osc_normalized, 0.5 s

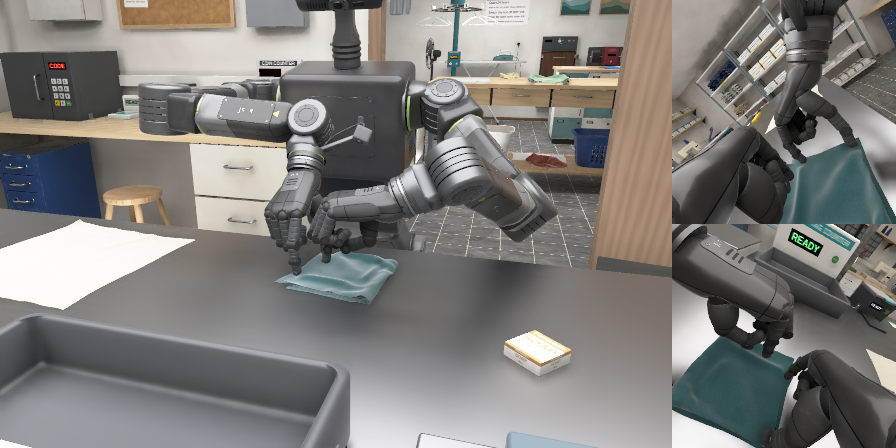R 529 75 15, 4 21 -98, 98 -19 0, 49, tips 15 3 124, 15 90 125, 6 43 74, -10 40 66, -21 39 60. L 580 119 41, 9 -41 -91, -14 90 -42, 0, tips 21 -44 80, 17 -47 124, 6 -44 75, -10 -40 66, -23 -39 60. Camera 1257 343 340, -90 -28 -33, -29 96 -1

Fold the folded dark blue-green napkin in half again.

[0.000, 0.000, 0.000, 0.000, 0.000, 0.000, 0.27, 0.001, 0.059, -0.002, 0.007, -0.064, 0.000, 0.000, 0.001, -0.019, 0.000, -0.001, -0.015, -0.001, 0.000, -0.019, 0.220, -0.147, -0.061, -0.034, 0.140, -0.093, 1.00, 0.000, 0.000, 0.000, 0.000, 0.000, 0.000, 0.000, 0.000, 0.000, 0.000, 0.000, 0.000, 0.000, 0.000, 0.000]
